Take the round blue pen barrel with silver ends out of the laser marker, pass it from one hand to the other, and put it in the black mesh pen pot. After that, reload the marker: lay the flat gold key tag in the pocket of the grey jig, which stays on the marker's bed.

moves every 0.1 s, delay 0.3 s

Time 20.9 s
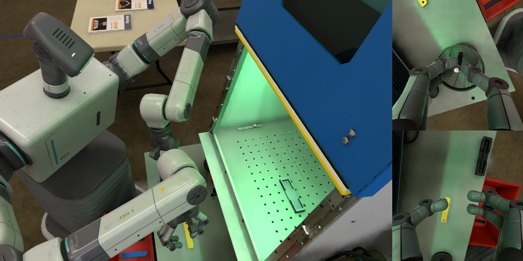C547 R492691325507595470411492455027t500477629i512522631m488521630e411643288 L477697389512598483408517535009t500514646i512492646m488484647e500606482

Li500498500
hold
hold
L499491500
L499483500
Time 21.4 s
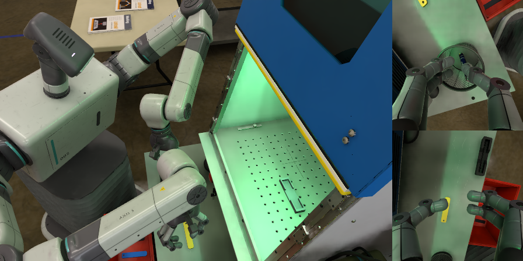C547 R492691325507595470411492455027t500477629i512522631m488521630e411643288 L477697389512598483408517535012t500515646i512487646m488486646e500606482

L499477500
R499500502 L499473503
R500506508 L499470513499500500500
R501513515499500500500 L499469525498500499500
R502519520 L500473539497500499500
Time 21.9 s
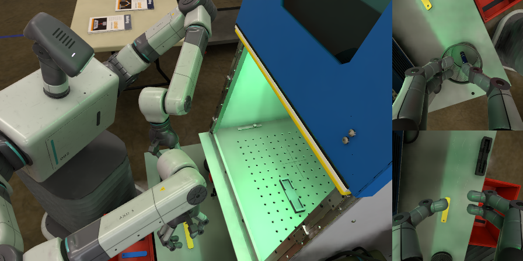C547 R492691325507595470411492455027t500477629i512522631m488521630e411643288 L477690389512598483408517535012t500515646i512486646m488486646e499605484

R503522524 L500479548496500499500e489537563
R503526525 L499484549496500499500e488548560
R502527522 L499487544497500499500
R500526515 L499489536498499499500
R498522509 L498490529499499500500
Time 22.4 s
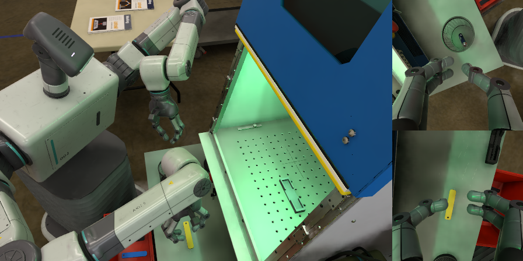C547 R493701335506595469411492455027t500477629i512522631m488521630e416647292 L477677408513596477408521534012t500515646i512486646m488486646e493613509

R498518505 L498493516500500500500
R498515504
R498508502 L499499500
hold
hold
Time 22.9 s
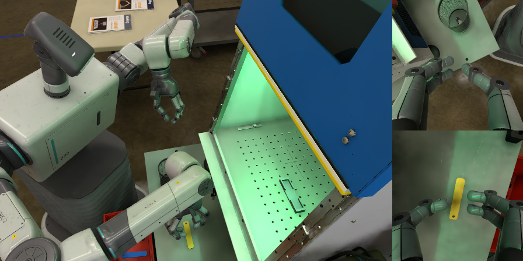C547 R494713341506595469411492455027t500477629i512522631m488521630e421653295 L477672423514595473408523533012t500515646i512486646m488486646e486636528

hold
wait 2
R499498498
L498498499
hold
hold
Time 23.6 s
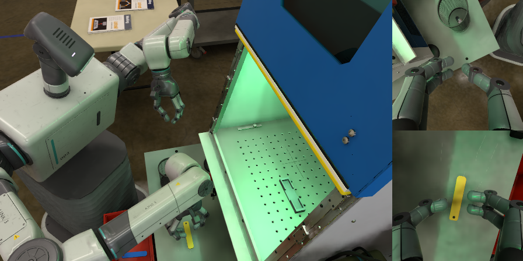C547 R494715342507595469411492455027t500477629i512522631m488521630e421654295 L478672423514595474408522533012t500515646i512486646m488486646e486635528

hold
R499505500 Lt500506500i500494500m500495500
R499511499 Lt500511500i500489500m500489500
R499512498
R499509498
R498507500
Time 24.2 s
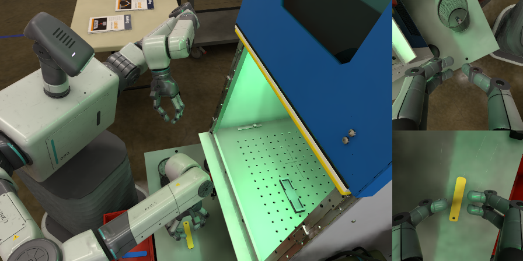C547 R494715341507595470411492455027t500477629i512522631m488521630e421654295 L477672422514595474408522533012t500515646i512486646m488486646e486635528

R499505500
R499502500
hold
hold
R499500500t500503500i500497500m500498500
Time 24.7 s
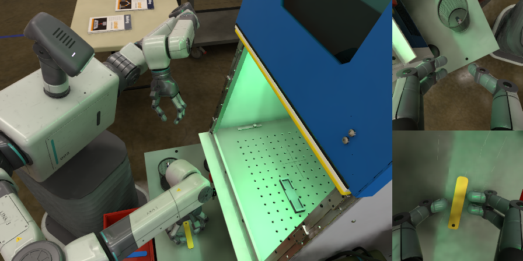C547 R494722341506595469411492455027t500477629i512522631m488521630e421657295 L477672422514595474408522533034t500526646i512475646m488475647e486635528

R499501500t500505500i500495500m500496500
hold
Rt500503500i500495500m500496501
Rt500502500i500495500m500496501
Rt500502500i500495500m500496501
Rt500503500i500495500m500496501
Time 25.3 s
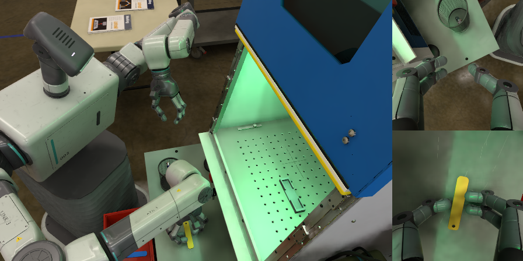C547 R494722341506595470411492455019t500482629i512517631m488518629e421657295 L477672422514595474408522533034t500526646i512475646m488475647e486635528

Rt500503500i500495500m500496501
Rt500503500i500495500m500496501
Rt500499500i500495500m500501501
Ri500495500
Rt500501499i500500499m500500501
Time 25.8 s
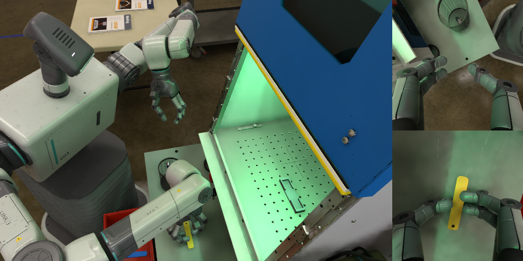C547 R494722341506595470411492455011t500484629i512510631m488514630e421657295 L477672422514595474408522533034t500526646i512475646m488475647e486635528

R499497499t500504498i500499498m500498500
R499494499
R499491500m500497500
R499489500t500502500i500500501m500497499
R498486500t500501500
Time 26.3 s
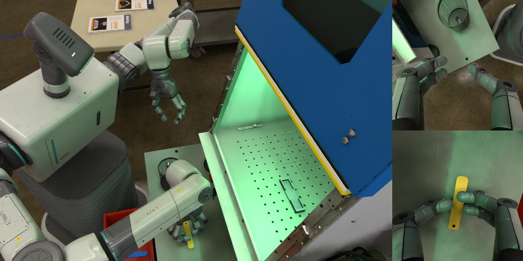C547 R494721341506595470411492455008t500485629i512507629m488515630e421657295 L477672422514595474408522533034t500526646i512475646m488475647e486635528

R498484500
R499480500t500502499m500496498
R499478500
R498485500
hold
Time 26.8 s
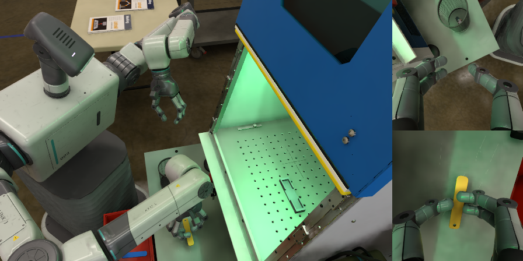C547 R494715341507595470411492455008t500486629i512507630m488515631e421654295 L477672422514595474408522533034t500526646i512475646m488475647e486635528

hold
hold
R499488499501500497500
R499477498502500495500
R498469498502500493500
R498465498502500492500
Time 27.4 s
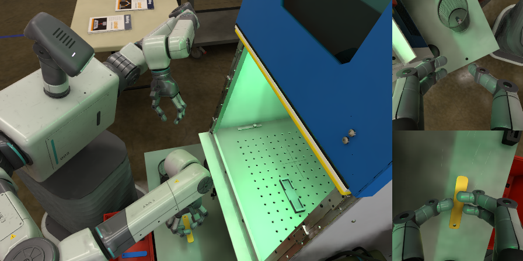C547 R494710341507595470411492455008t500486629i512507630m488515631e420652295 L477672422514595474408522533034t500526646i512475646m488475647e486635528

R499458497503501491500
R498454497503501490500
R498451497503500489500
R499451497504500489500
R506453498504501489500
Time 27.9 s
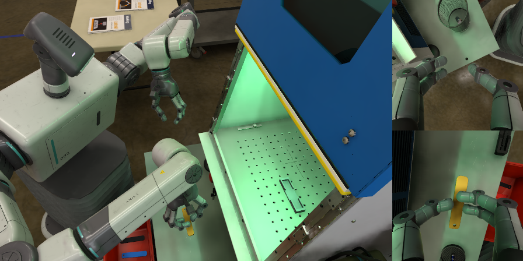C547 R494694340519594473411505456008t500486629i512507630m488515631e415646291 L477672422514595473408522533034t500526646i512475646m488475647e486635528

R515455500503501489500
R527467503503500491500
R537478505502500493500
R543490506501500495500
R545497507501500496500
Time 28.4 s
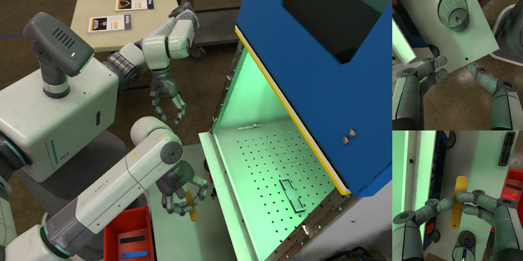C547 R497669339538590479413526458008t500486629i512507630m488515631e410638288 L477672422514595474408522533034t500526646i512475646m488475647e486635528

R546501507501500497500t500502500i500499500m500495498
R546502507501500497500i500499499m500495497
R545503508500500497500t500503499
R544503508500500497500t500504498i500498499m500495497
R541502507500500497500i500499500
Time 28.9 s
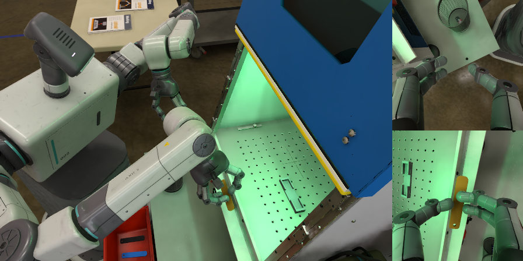C547 R521663342545587482416535459008t500485630i512506630m488515631e422636299 L477672422514595474408522533034t500526646i512475646m488475647e486635528

R537502505500500497500
R531501505500500497500m500495498
R524501504
R519500503500500498500
R514499502
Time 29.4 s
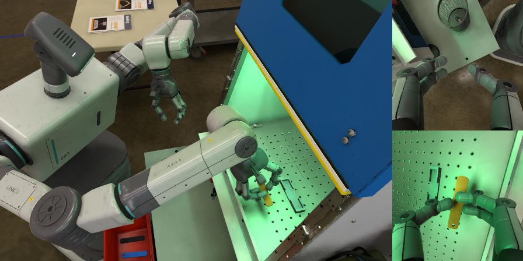C547 R543665346548586482417538459007t500485631i512505629m488514630e435636316 L477672422514595474408522533034t500526646i512475646m488475647e486635528

R507499501t500503498m500496498
Ri500501500
R498499499500500499500
hold
R500499500
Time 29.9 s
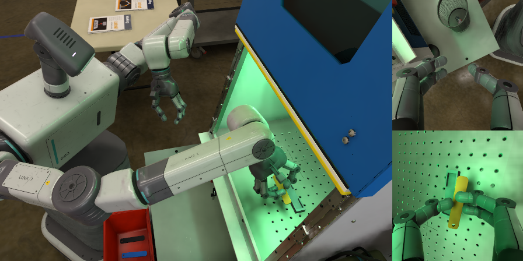C547 R556666348550585482418540459007t500485631i512505629m488514630e440636327 L477672422514595474408522533034t500526646i512475646m488475647e486635528

R507501501
R514504502499499500500
R515506502
R512506502
R508505501
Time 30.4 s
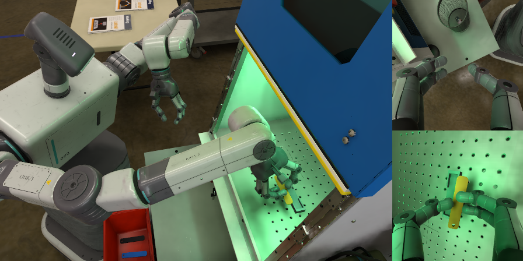C547 R558666348550585482418540459008t500485631i512506629m488514630e440636329 L477672422514595474408522533034t500526646i512475646m488475647e486635528

R505505501
R501503501
hold
hold
hold
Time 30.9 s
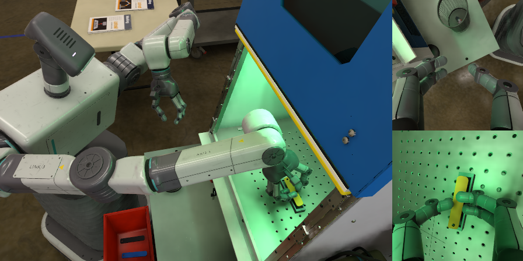C547 R565670349550585482418539458008t500485631i512506629m488514630e444637341 L477672422514595474408522533034t500526646i512475646m488475647e486635528

hold
hold
R496498500
hold
R496498500
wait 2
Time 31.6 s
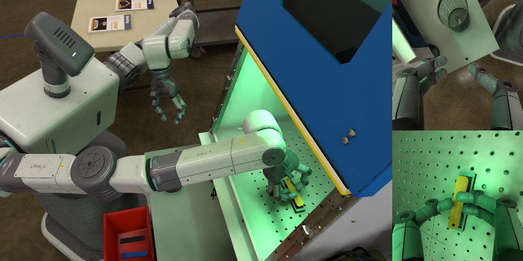C547 R565671349550585482418540458008t500485631i512506629m488514630e444637341 L477672422514595474408522533034t500526646i512475646m488475647e486635528

R497500500499499500500
R496502500
R496503499
R497503499
R497502499
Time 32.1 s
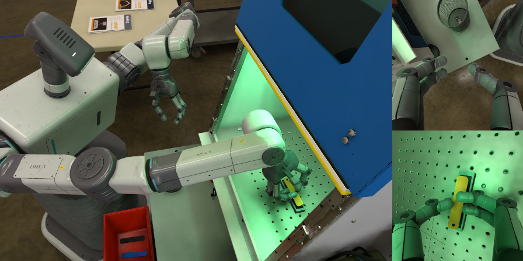C547 R565671349550584482419539457008t500485631i512506629m488514630e444637341 L477672422514595474408522533034t500526646i512475646m488475647e486635528

hold
R497500499
R497500500
hold
hold
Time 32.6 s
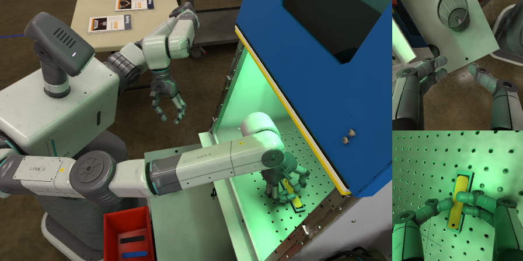C547 R564673349550584481419539457008t500485631i512506629m488514630e444638339 L477672422514595474408522533034t500526646i512475646m488475647e486635528

Rt500503498m500498499
Rt500501500m500499500
Rt500499500m500501500
Rt500498500i500502500m500502500
Rt500498500i500503500m500503500
Rt500497500i500504500m500504501
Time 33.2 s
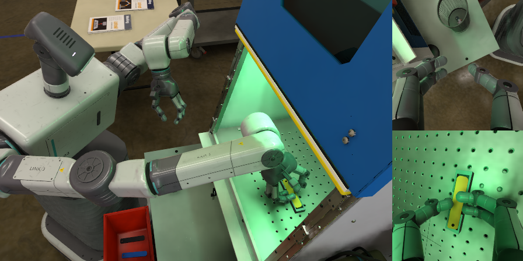C547 R564673349550585481418539457008t500485631i512506629m488514630e444638339 L477672422514595474408522533034t500526646i512475646m488475647e486635528

Rt500495499i500508500m500508501
Rt500497499i500510501m500509501
Rm500510501
Rm500509502
Rm500508502
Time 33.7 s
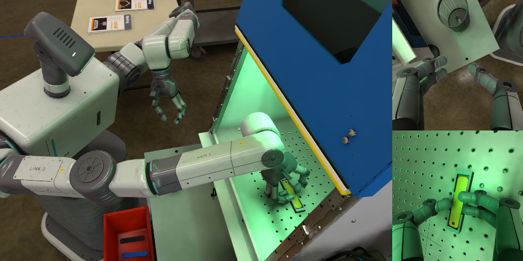C547 R564673349550585482418539457014t500481631i512510629m488515629e444638339 L477672422514595474408522533034t500526646i512475646m488475647e486635528

Rt500501500
Rm500506502
Rm500506503
hold
Rt500496500i500505500m500510503
R497496498t500490500i500510500m500516501
R495492498t500491500m500517501
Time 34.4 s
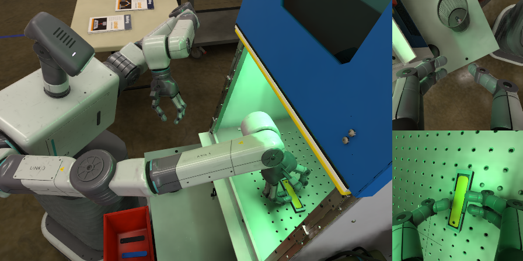C547 R564673349550585481418539457023t500480630i512518630m488522630e444638340 L477672422514595474408522533034t500526646i512475646m488475647e486635528

R494487498m500514500
R491483498m500503500
R482482497m500493499
R472483494m500489499
R462485491
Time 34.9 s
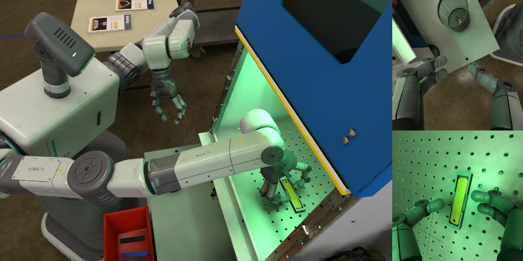C547 R563669349550585481418539457045t500471630i512527631m488539631e443637338 L477672422514595474408522533034t500526646i512475646m488475647e486635528

R455487490
R450489490
R447490491
R446492493
R446494494
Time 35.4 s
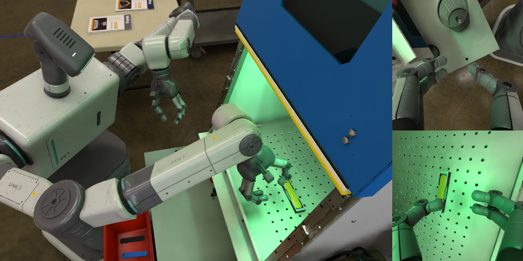C547 R545662345551584481419540457041t500471630i512528631m488529631e435635317 L477672422514595473408522533034t500526646i512475646m488475647e486635528

R446495494
R447495494
R451495495
R456496496
R462496497
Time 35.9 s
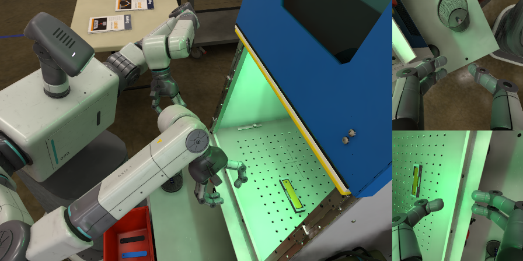C547 R517659342551584481419540457040t500471630i512528631m488528631e419635296 L477672422514595473408522533034t500526646i512475646m488475647e486635528

R470496497
R482497498
hold
hold
hold
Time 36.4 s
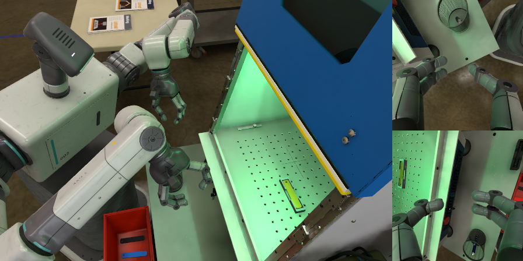C547 R497658340551584482419540457040t500471630i512528631m488528631e406635286 L477672422514595473408522533034t500526646i512475646m488475647e486635528

hold
hold
hold
R500499500
hold
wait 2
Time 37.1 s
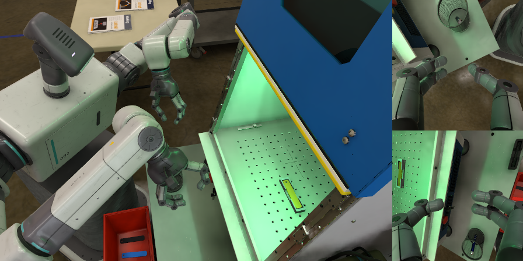C547 R497658340550584482419539457040t500471630i512528631m488528631e405635286 L477672422514595474408522533034t500526646i512475646m488475647e486635528

R498498499
hold
hold
hold
hold
hold
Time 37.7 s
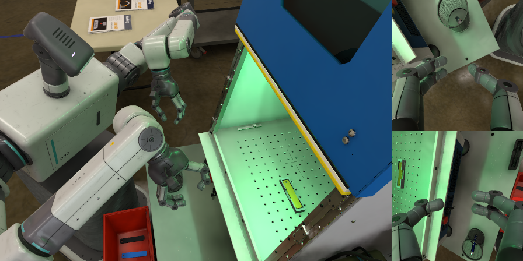C547 R497658339550584482419539457040t500471630i512528631m488528631e405635286 L477672422514595474408522533034t500526646i512475646m488475647e486635528

hold
hold
hold
hold
hold
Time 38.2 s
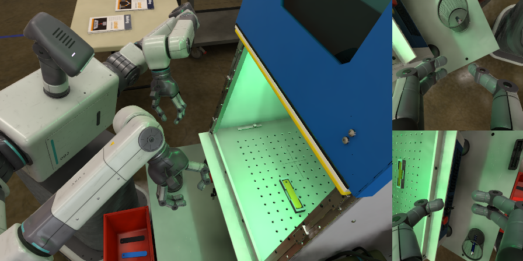C547 R497658339550584482419539457040t500471630i512528631m488528631e405635286 L477672422514595474408522533034t500526646i512475646m488475647e486635528

done
